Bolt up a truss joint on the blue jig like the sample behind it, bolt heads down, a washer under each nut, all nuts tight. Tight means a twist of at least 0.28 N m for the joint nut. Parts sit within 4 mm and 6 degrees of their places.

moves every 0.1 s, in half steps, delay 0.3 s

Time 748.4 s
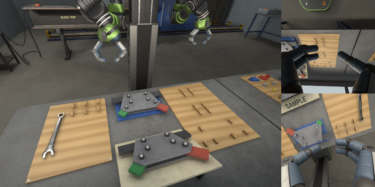C539 R470566385496598481400496497033t500474629i512525631m488524631e466544475 L593567457501599484598502518045t500532630i512470630m488470630e574544543

R503498500
R502498501
hold
hold
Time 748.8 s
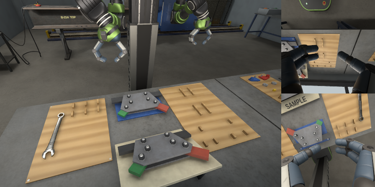C539 R470566385496598481400496497033t500474629i512525631m488525631e466544474 L593567456501599484598502518045t500532630i512470630m488470630e574544543

hold
hold
B500497500
B501492500
B503485500
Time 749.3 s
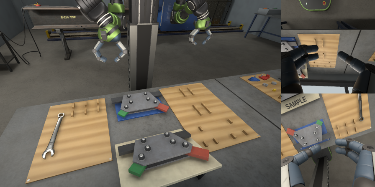C539 R470566385496598481400496497033t500474629i512525631m488525631e466544474 L593567457501599484598502518045t500532630i512470630m488470630e574544543

B504479500
B504473500
L493498500 B505467500
B506462501
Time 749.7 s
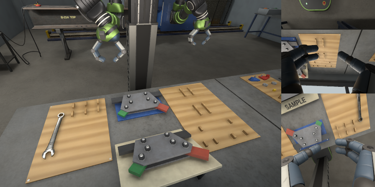C539 R468566384496598480400495497033t500474629i512525631m488524631e463544473 L591568456501599484598502518045t500532630i512470630m488470630e571544541

B507458501
B508453500
B509449500
B509445501
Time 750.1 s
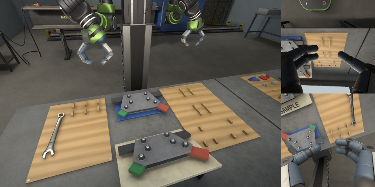C539 R455566377496598481400496497033t500474629i512525631m488525631e450544467 L578567449501599484598502518045t500532630i512470630m488470630e558544535

B509442501
B510439500
B511436500
B511434501
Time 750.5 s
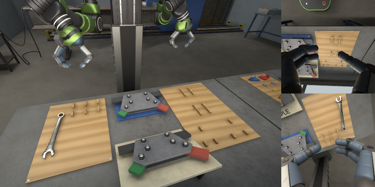C539 R435566367496598481400496497033t500474629i512525631m488525631e430544457 L558568440501599484598502518045t500532630i512470630m488470630e538544526

B510434501
B510434500
B511433500
B511433501
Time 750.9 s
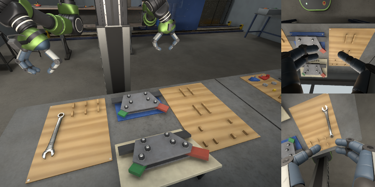C539 R406566353496598481400496497033t500474629i512525631m488525631e399544441 L529567426501599484598502518045t500532630i512470630m488470630e507544510

B511435501
B511437501
B510439500
B509442500
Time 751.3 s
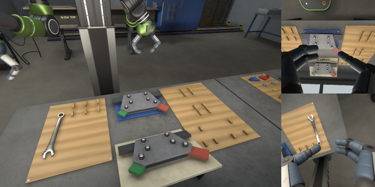C539 R380566340497598481400496497033t500474629i512525631m488525631e372544428 L503567413501599484598502519045t500532630i512470630m488470630e480544497

B509445501
B509449501
B508453500
B507457500
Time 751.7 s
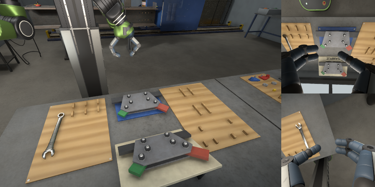C539 R359566330497598481400496497033t500474629i512525631m488525631e354544419 L481567402501599484598502519045t500532630i512470630m488470630e462544489

B506462500
B505468500
B504474500
B503479501
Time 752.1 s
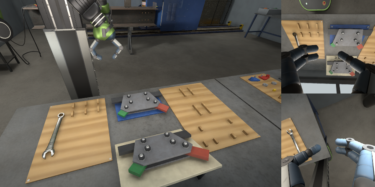C539 R338566319497598481400496496033t500474629i512525631m488525631e332544408 L460567392501599484598502519045t500532630i512470630m488470630e439544477

B502485501
B502492500
hold
B500499500
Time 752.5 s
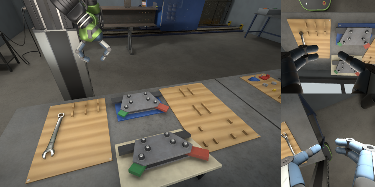C539 R328566314497598481400496496033t500474629i512525631m488525631e323544404 L451567387501599484598502519045t500532630i512470630m488470630e431544474

B500498500
B500498500
B500497500
B501495500
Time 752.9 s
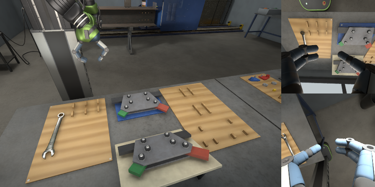C539 R328566314496598481400496496033t500474629i512525631m488525631e322544403 L450568387501599484598502519045t500532630i512470630m488470630e430544473

B501494500
B501494500
B501494500
B501493500
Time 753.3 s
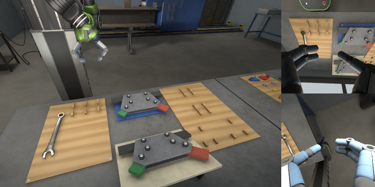C539 R326566313496598480400496496033t500474629i512525631m488525631e321544403 L449567386501599484598502519045t500532630i512470630m488470630e429544472

B501492500
B502492500
B502491500
B501490500
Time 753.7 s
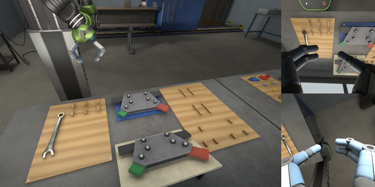C539 R323566312497598481400496496033t500474629i512525631m488525631e318544401 L446567385501599484598502519045t500532630i512470630m488470630e425544471

B501490500
B502490500
B502490501
B502489501
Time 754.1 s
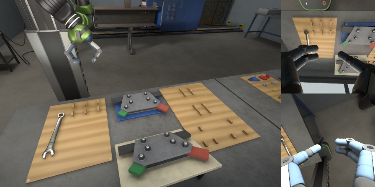C539 R320566310497598481400496496033t500474629i512525631m488525631e314544399 L442567383501599484598502519045t500532630i512470630m488470630e422544469

B502489500
B502489500
B501490500
B501490500
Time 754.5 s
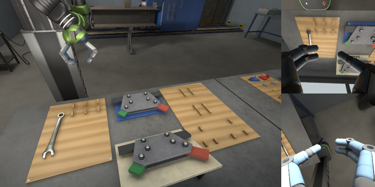C539 R316566308497598480400496496033t500474629i512525631m488525631e310544397 L438567381501599484598502519045t500532630i512470630m488470630e417544467

B502490500
B502490500
B501491500
B501491500
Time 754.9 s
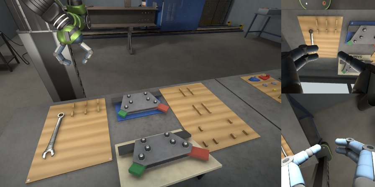C539 R312566306497598481400496496033t500474629i512525631m488525631e307544395 L434567379501599484598502519045t500532630i512470630m488470630e414544465

B502492500
B502493500
B501493500
B501494500
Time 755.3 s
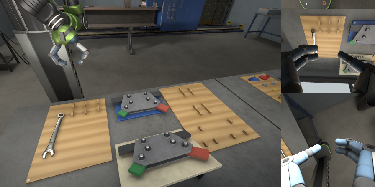C539 R308566304497598481400496496033t500474629i512525631m488525631e303544394 L430567377501599484598502519045t500532630i512470630m488470630e411544463

B501495500
B500495500
B500496500
B501497500
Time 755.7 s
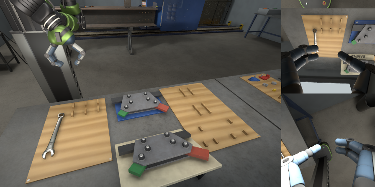C539 R305566303497598481400496496033t500474629i512525631m488525631e300544392 L428567376501599484598502519045t500532630i512470630m488470630e408544462

hold
hold
hold
hold
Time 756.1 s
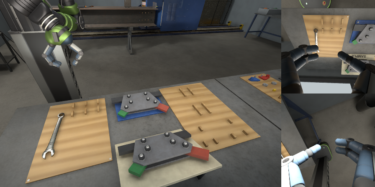C539 R304566302497598480400496496033t500474629i512525631m488525631e299544391 L426567375501599484598502519045t500532630i512470630m488470630e406544461

hold
hold
hold
hold
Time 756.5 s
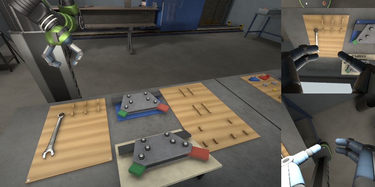C539 R304566302497598481400496496033t500474629i512525631m488525631e299544391 L426567375501599484598502519045t500532630i512470630m488470630e406544461

hold
hold
hold
hold
hold
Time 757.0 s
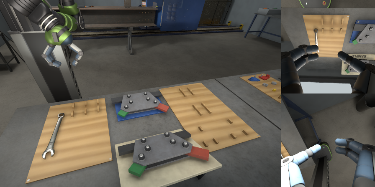C539 R304566302497598481400496496033t500474629i512525631m488525631e299544391 L426567375501599484598502519045t500532630i512470630m488470630e406544461

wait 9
R500502503499496502500 L494502501
R500518500493474507500 L464518492499500502500
R500536497486448512500 L430536481499500504500
R501550496479428519500 L399550472495500506500
R501556496472420525500 L383556468491502509500
R502558494470416528500 L377560468490502510500
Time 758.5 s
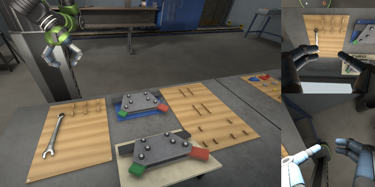C539 R304568302496598478401494490033t500474629i512525631m488525631e299544392 L423569374501599484598502519045t500532630i512470630m488470630e407544461

R502558494472416532500 L379564470489502512500
R502558497475414534500 L380562468492500511500
R502558497480414535500 L379562467493500513500
R501558496485414534500 L377560466496502512500
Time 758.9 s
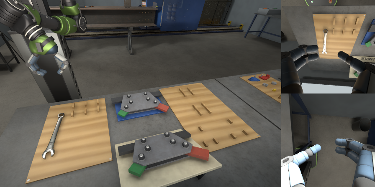C539 R304575300496594465413480456033t500474629i512525631m488525631e299544394 L408577369498598481598506518045t500532630i512470630m488470630e410544458

R500560493490412535500 L378558464500502510500
R500562493497412532500 L378558461501502508500
R503562492505410531500 L378560461505502506500
R503562492511410525500 L381560464508500503500
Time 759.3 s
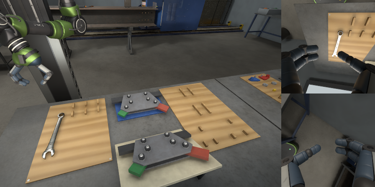C539 R304585299499588452447459426033t500474629i512525631m488525631e300545397 L389587364493597477598512518045t500532630i512470630m488470630e410545451

R501562491516410522500 L381560466510500503500
R501560488520410517500 L380560468
R501556488521414512500 L385556469506502505500
R502540494514436508500 L416540479
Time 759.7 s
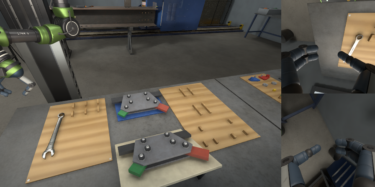C539 R304596297509589455501455411033t500474629i512525631m488525631e301544391 L367598357490597480597514518045t500532630i512470630m488470630e402545435

L453522491
hold
hold
R502498504
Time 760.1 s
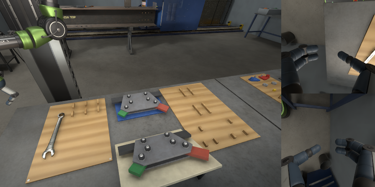C539 R304605295519594470541465416033t500474629i512525631m488525631e301542383 L350606352489598484597514517045t500532630i512470630m488470630e393543425

hold
B500501500
B501507500
B502519500
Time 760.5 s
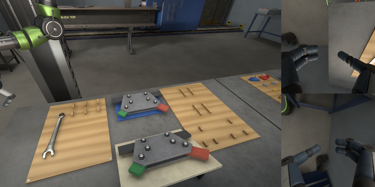C539 R304605295520594471545465418033t500474629i512525631m488525631e301542383 L349607352488598484597515517045t500532630i512470630m488470630e393543425

B502532499
B503544499
B504553499
B505559499
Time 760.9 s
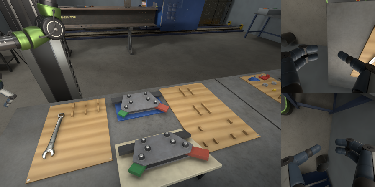C539 R307606295520594471544465417033t500474629i512525631m488525631e305542384 L351607352488598484597514517045t500532630i512470630m488470630e396543426

B505561499
B504561499
B504557499
B504549499
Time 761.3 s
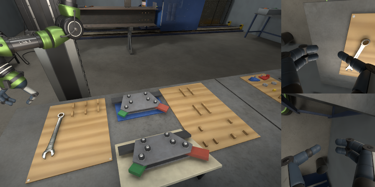C539 R333605302519594471544465417033t500474629i512525631m488525631e333542390 L378607358487598484597515517045t500532630i512470630m488470630e425543432

B503540499
B502529499
B501515500
R493500500501500498500
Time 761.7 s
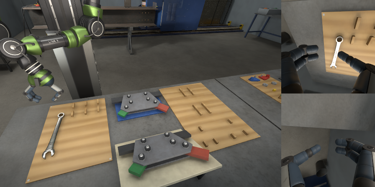C539 R355605307519594471544465417033t500474629i512525631m488525631e354542395 L401607363487598484597515517045t500532630i512470630m488470630e446543437

hold
hold
hold
hold
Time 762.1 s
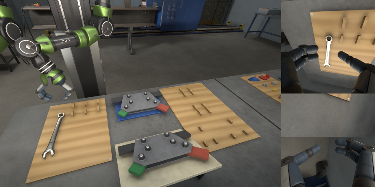C539 R361605308519594471544466417033t500474629i512525631m488525631e358541396 L406607365487598484597515516045t500532630i512470630m488470630e449543438

hold
hold
hold
R496500502
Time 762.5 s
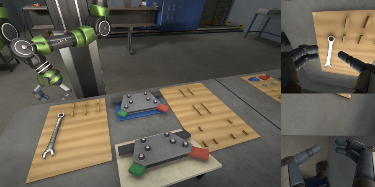C539 R359605308520594472544466417033t500474629i512525631m488525631e357541396 L405607364488598484598515516045t500532630i512470630m488470630e449543438

hold
hold
hold
hold
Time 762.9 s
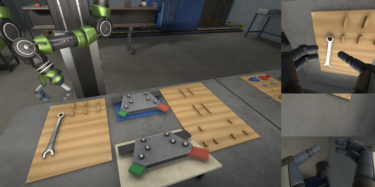C539 R360605308520594472544466417033t500474629i512525631m488525631e358541396 L406607365488598484597515517045t500532630i512470630m488470630e449543438

L502522501506500495500
L500546497511500491500
L498564496517500487500
L499572494519500484500
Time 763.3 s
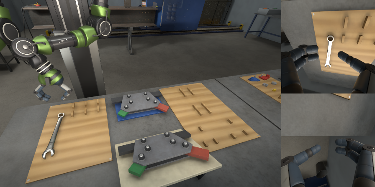C539 R360605308520594472544466417033t500474629i512525631m488525631e358541396 L405607364488598484597515516045t500532630i512470630m488470630e449543438

L501574496519500484500
L501570498519500484500
L502550501
hold
